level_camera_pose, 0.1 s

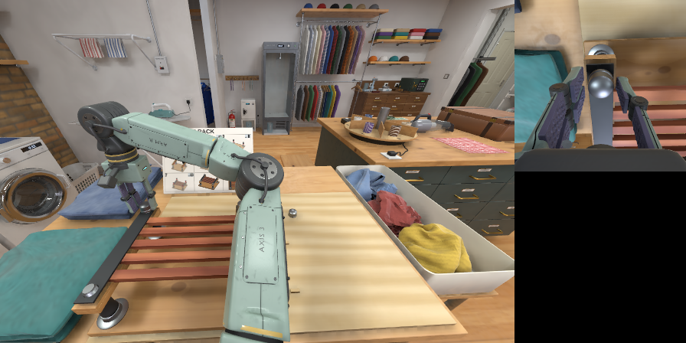R -335 346 383, -1 100 -1, 100 1 0, 40. Base. Camera 510, 0 52 85, 100 0 0
R416587346499600499600501500040 B500500500

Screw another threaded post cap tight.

R416587346500600499589501546040
